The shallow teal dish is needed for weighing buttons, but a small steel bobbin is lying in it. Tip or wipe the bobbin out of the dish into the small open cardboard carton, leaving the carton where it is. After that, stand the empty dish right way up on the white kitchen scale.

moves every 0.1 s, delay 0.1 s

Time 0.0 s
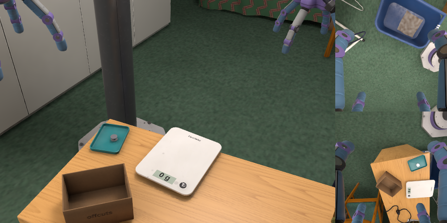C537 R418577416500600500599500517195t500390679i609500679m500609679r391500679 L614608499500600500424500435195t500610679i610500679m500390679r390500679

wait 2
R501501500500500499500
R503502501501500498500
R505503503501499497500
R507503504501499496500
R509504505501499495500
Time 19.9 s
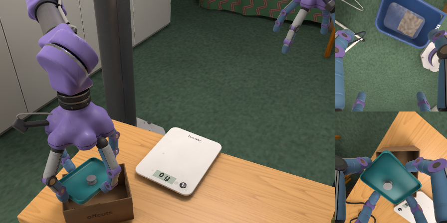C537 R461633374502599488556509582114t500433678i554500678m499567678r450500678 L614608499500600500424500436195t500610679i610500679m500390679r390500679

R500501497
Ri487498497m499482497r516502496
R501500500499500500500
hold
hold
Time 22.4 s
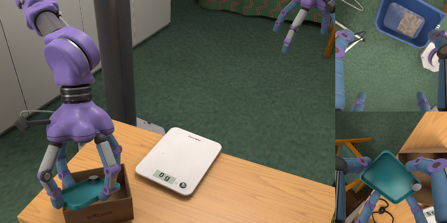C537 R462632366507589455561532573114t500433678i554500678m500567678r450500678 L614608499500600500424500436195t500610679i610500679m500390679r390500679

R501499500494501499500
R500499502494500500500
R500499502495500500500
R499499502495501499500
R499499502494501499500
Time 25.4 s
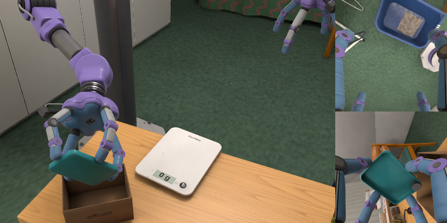C537 R461624376507522403570569521114t500433678i555500678m500567678r450500678 L614608499500600500424500436195t500610679i610500679m500390679r390500679

R500499501499500500500
hold
R500500500
hold
R500500500498500500500
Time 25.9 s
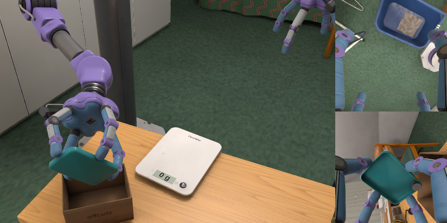C537 R461623376507521402569569520114t500433678i555500678m500567678r450500678 L614608499500600500424500436195t500610679i610500679m500390679r390500679

R500500502496500500500
R500499504494500499500
R500498504494499499500
R500498504494499500500
R499498503493499500500i489500498m497482498
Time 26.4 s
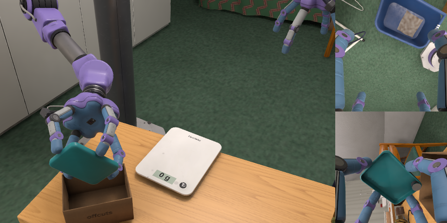C537 R461623377508513401570570515114t500433678i555500678m500567678r450500678 L614608499500600500424500436195t500610679i610500679m500390679r390500679

R499498503493499499500
R499498503493498499500
R500498503494498500500
R500499503494498500500
R500498503493498499500
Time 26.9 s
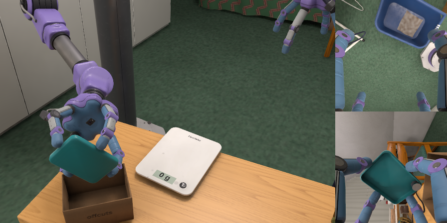C537 R461621379511500401570571508114t500433678i555500678m500567679r450500678 L614608499500600500424500436195t500610679i610500679m500390679r390500679

R499498503493498499500
R499498503494498499500
R499497503494498499500
R499498503493498499500
R499498503493498499500
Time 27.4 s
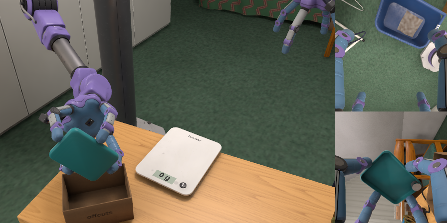C537 R461620381514488402571570502114t500433678i555500678m500567679r450500678 L614608499500600500424500436195t500610679i610500679m500390679r390500679

R499498503493498499500
R499498503494498499500
R499499503494498499500
R499499503493499499500
R499499503493499499500
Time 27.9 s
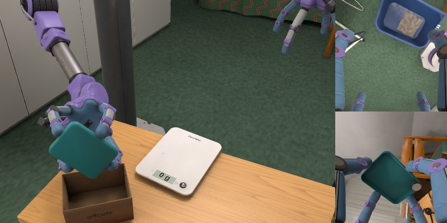C537 R460619382517478404573569497114t500433678i555500678m500567679r450500678 L614608499500600500424500436195t500610679i610500679m500390679r390500679

R499498502494498499500
R498498502494498499500
R498498503494498499500
R499499503495498499500
hold
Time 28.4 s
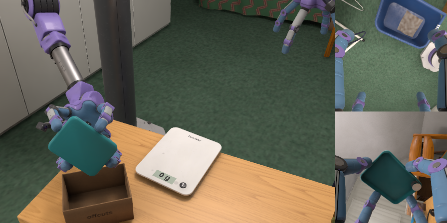C537 R460617384520467408574567492114t500433678i555500678m500567679r450500678 L614608499500600500424500436195t500610679i610500679m500390679r390500679

R500500500499500500500
hold
Ri489498497m497482497
hold
R500499501499500500500
R500498501497499499500
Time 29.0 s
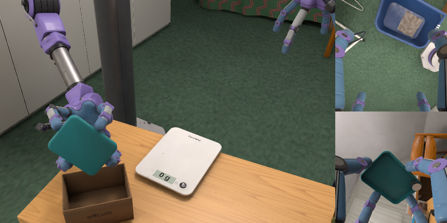C537 R460617384520466408574566491114t500433678i555500678m500567679r450500678 L614608499500600500424500436195t500610679i610500679m500390679r390500679

R499498501496499499500
R499498500496499499500
R499498500496499500500
R499497500496498499500
R500497500497498499500
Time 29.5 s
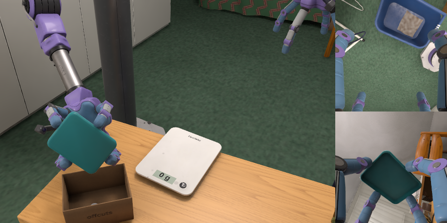C537 R459616384521459411575565488114t500433678i555500678m500567679r450500678 L614608499500600500424500436195t500610679i610500679m500390679r390500679

R500496500497499499500
R500497500496499499500
R499497500496499499500
R499496500496499499500
R500495500496499499500
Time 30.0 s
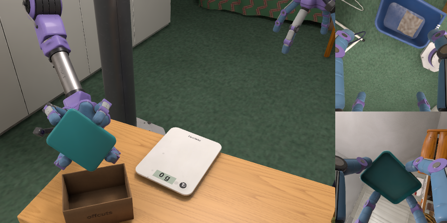C537 R459614385522453414577562486114t500433678i555500678m500567679r450500678 L614608499500600500424500436195t500610679i610500679m500390679r390500679

R500496500497499499500
R499496500497499499500
R499495501496499499500
R500494501496500500500
R500494501496500499500
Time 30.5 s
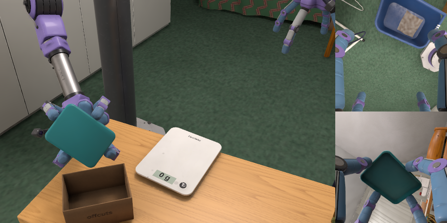C537 R459611385523447418578560483114t500433678i555500678m500567679r450500678 L614608499500600500424500436195t500610679i610500679m500390679r390500679

R499494500497499499500
R500496500498499499500
hold
R500500500
hold
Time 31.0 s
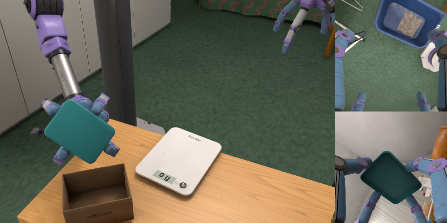C537 R459609385523444420579559482114t500433678i555500678m500567679r450500678 L614608499500600500424500436195t500610679i610500679m500390679r390500679

hold
R501500500501501501500
R502500501503501501500
R504500502505502501500
R505500502507502502500
R507499503509502502500
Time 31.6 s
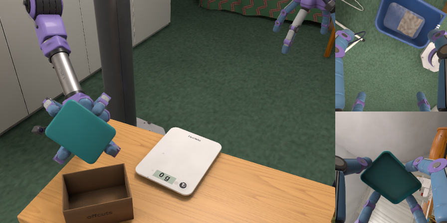C537 R459610385522448418578560483114t500433678i555500678m500567679r450500678 L614608499500600500424500436195t500610679i610500679m500390679r390500679

R508500504511503503500
R511501506513503503500
R513501507515503503500
R514501507515504503500
R514502507515504503500
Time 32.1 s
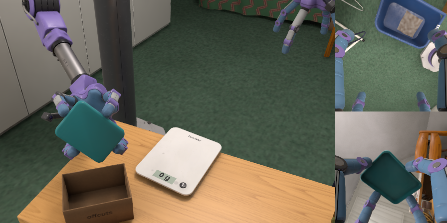C537 R465611388519470407574567494114t500433678i555500678m500567679r450500678 L614608499500600500424500436195t500610679i610500679m500390679r390500679

R515503507515503503500
R515503508515502503500
R516502509515503503500
R516503509515503502500
R516503509516502502500
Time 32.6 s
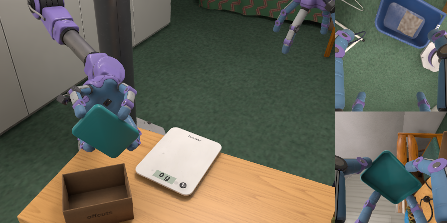C537 R472613391515494401570571507114t500433678i555500678m500567679r450500678 L614608499500600500424500436195t500610679i610500679m500390679r390500679

R516503509516502502500
R517503510515502502500
R518505510515502502500
R517505509515501502500
R517505509515501502500
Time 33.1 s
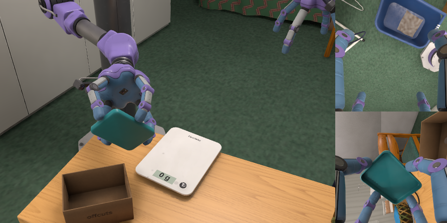C537 R480616396511522403569569523114t500433678i555500678m500567679r450500678 L614608499500600500424500436195t500610679i610500679m500390679r390500679

R517506509515501501500
R517508510516501501500
R517507509515500501500
R517508509515500501500
R516508509515500502500
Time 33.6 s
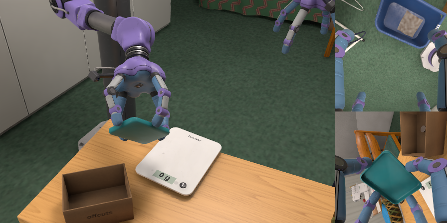C537 R489620402509547412567562540114t500433678i555500678m500567679r450500678 L614608499500600500424500436195t500610679i610500679m500390679r390500679

R516508509515499502500
R516509509515499501500
R515509508515499501500
R514509509515498502500
R513510509514498502500
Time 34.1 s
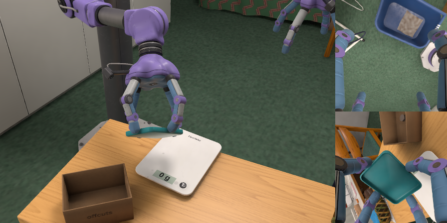C537 R497626407508569428565551556114t500433678i555500678m500567679r450500678 L614608499500600500424500436195t500610679i610500679m500390679r390500679

R513510508514498501500
R514511508515498501500
R513511507514498502500
R513511507514498502500
R512512506514498502500
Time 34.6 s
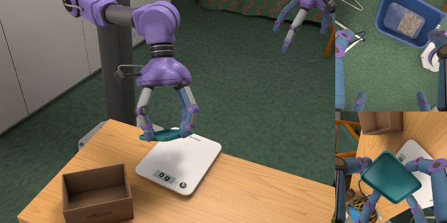C537 R504632412508585447561538570114t500433678i555500678m500567679r450500678 L614608499500600500424500436195t500610679i610500679m500390679r390500679

R512513506514497502500
R511515506513497502500
R510515506513497502500
R509515505513497502500i490499498m497481497r517501496
R509514504513497502500
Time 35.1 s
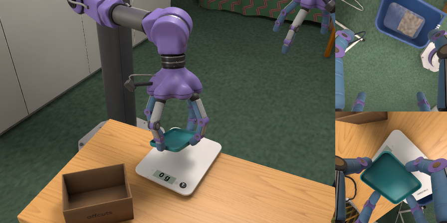C537 R510640417506595469557522579114t500433678i555500678m500567679r450500678 L614608499500600500424500436195t500610679i610500679m500390679r390500679

R508515504512497502500
R506515503512497503500
R505515502511498502500
R504513501509498502500
R502512501506498501500
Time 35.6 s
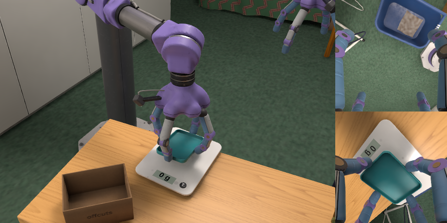C537 R514648419502600491552507585114t500433678i555500678m500567679r450500679 L614608499500600500424500436195t500610679i610500679m500390679r390500679

R502509501505499501500
R501507501504499501500
R501504500
R499502500501500500500
R500501500
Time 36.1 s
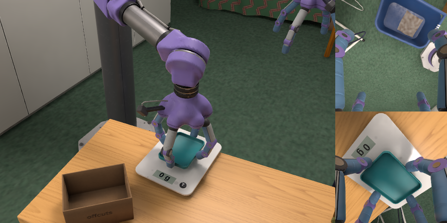C537 R515653420500600500550500587114t500433678i555500678m500567679r450500679 L614608499500600500424500436195t500610679i610500679m500390679r390500679

hold
hold
hold
R499501500
R499503500
R500504499
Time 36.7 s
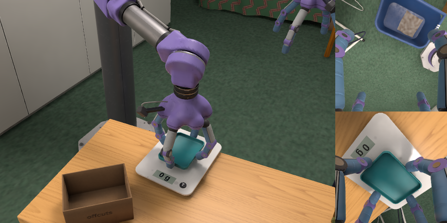C537 R515653420500600500550500587114t500433678i555500678m500567679r450500679 L614608499500600500424500436195t500610679i610500679m500390679r390500679

R500505500
R500504500
R499504501
R500502500
R500502500
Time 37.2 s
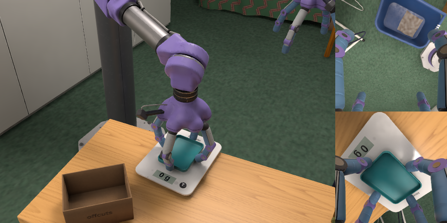C537 R514656420500600500550500587114t500433678i555500678m500567679r450500679 L614608499500600500424500436195t500610679i610500679m500390679r390500679

R500502500
R500502500
hold
R500501499
hold
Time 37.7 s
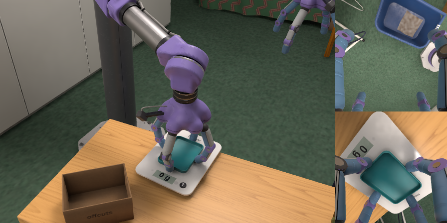C537 R514657420500600500550500587114t500433678i555500678m500567679r450500679 L614608499500600500424500436195t500610679i610500679m500390679r390500679

R500501499
hold
R500501500r514501496
hold
R500500500
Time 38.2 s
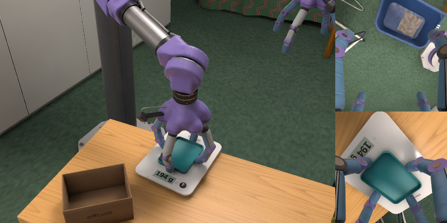C537 R514657420500600500550500587114t500433678i555500678m500567679r450500679 L614608499500600500424500436195t500610679i610500679m500390679r390500679

Rr515501495
Rr516501495
hold
hold
hold
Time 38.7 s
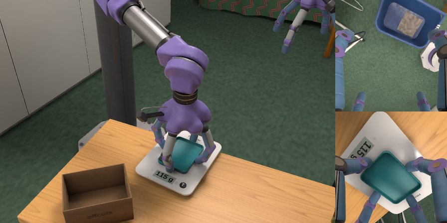C537 R514657420500600500550500587114t500433678i555500678m500567679r450500679 L614608499500600500424500436195t500610679i610500679m500390679r390500679

Rt500510499i493499499m498486498r513500497
R500500501t500503500i497500500m499495500r504500499
Rt500499500i501500500m500501500r499500500
Rt500497500i503500500m500503500r497500500
Rt500495500i505500500m500505500r495500500
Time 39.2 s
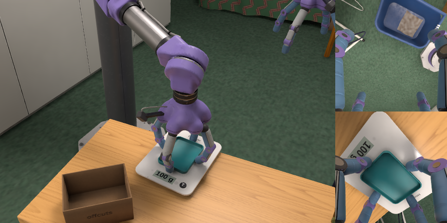C537 R514657420500600500550500587117t500431679i556500679m500568679r449500679 L614608499500600500424500436195t500610679i610500679m500390679r390500679

Rt500483500i524500500m500517500r470500499
Rt500487500i522500500m500513500r464500498
Rt500496500r467500497
Rt500503500i509500499m500499499r490500499
Ri504500500r504500501
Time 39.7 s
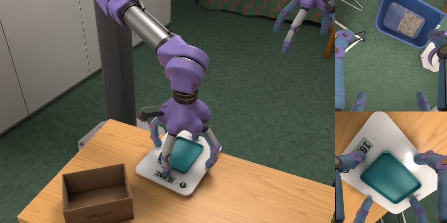C537 R514657420500600500550500587146t500417679i578500679m500582679r415500678 L614608499500600500424500436195t500610679i610500679m500390679r390500679

Ri501500500m500498500r508500502
R500499500i499500500r506500501
Ri498500500
hold
Rr501500500
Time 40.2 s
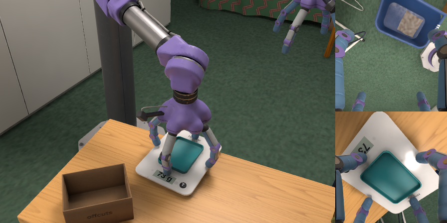C537 R514657420500600500550500587140t500420679i581500679m500580679r419500679 L614608499500600500424500436195t500610679i610500679m500390679r390500679

R500499500
hold
R500499500
R500498500
R500497500
hold
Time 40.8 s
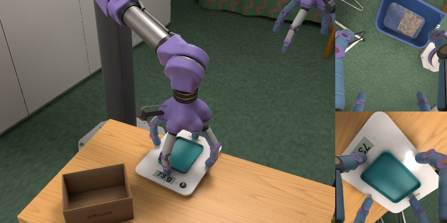C537 R515656420500600500550500587140t500420679i580500679m500580679r420500679 L614608499500600500424500436195t500610679i610500679m500390679r390500679

R500499500
hold
hold
hold
R499498500t500488500i512500500m500512500r488500500
R499495500t500475500i524500500m500524500r476500500
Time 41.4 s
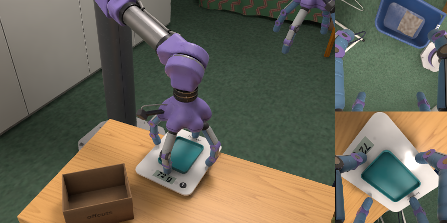C537 R515656420500600500550500587140t500420679i580500679m500580679r420500679 L614608499500600500424500436195t500610679i610500679m500390679r390500679

R499490501t500477501i527500500m500527500r473500500
R499485501t500485500
R498481501t500493500
R496478502t500496499
R493475504t500499499
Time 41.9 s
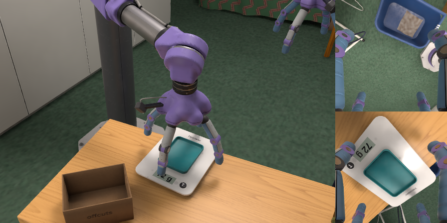C537 R514649420500600500550500587195t500391679i610500679m500610679r390500679 L614608499500600500424500436195t500610679i610500679m500390679r390500679

R491473506
R489473509
R487473510
R484474512
R483475512
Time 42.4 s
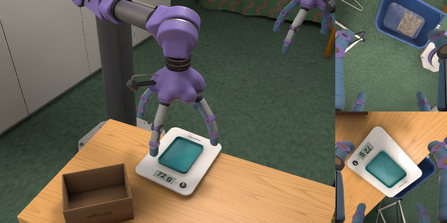C537 R509635424501600499550500587195t500391679i610500679m500610679r390500679 L614608499500600500424500436195t500610679i610500679m500390679r390500679

R483477514
R482480514
R482483513
R482485512
R484488512
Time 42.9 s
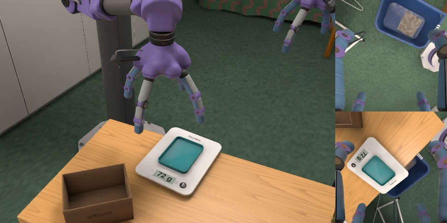C537 R499623431501600499550501587195t500390678i610500679m500610679r390500679 L614608499500600500424500436195t500610679i610500679m500390679r390500679

R485491511
R488494509
R491496507
R494498505
R496499503
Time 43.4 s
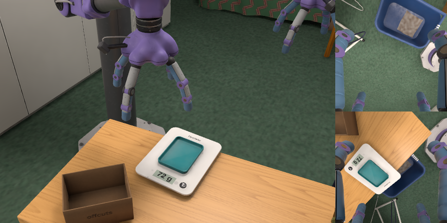C537 R492619436501600499550500587195t500390678i610500679m500610679r390500679 L614608499500600500424500436195t500610679i610500679m500390679r390500679

hold
R499500501
hold
R500500500
hold
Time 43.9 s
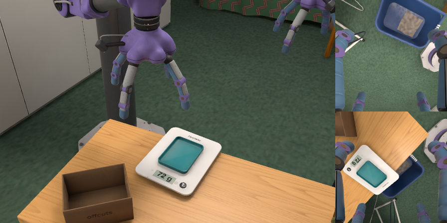C537 R491618437500600500550500587195t500390678i610500679m500610679r390500679 L614608499500600500424500436195t500610679i610500679m500390679r390500679

hold
hold
hold
hold
hold
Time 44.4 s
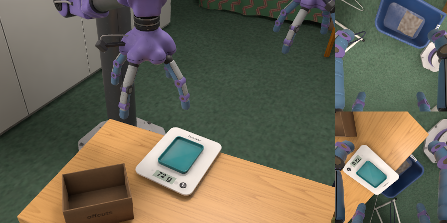C537 R491618437500600500550500587195t500390678i610500679m500610679r390500679 L614608499500600500424500436195t500610679i610500679m500390679r390500679

hold
hold
hold
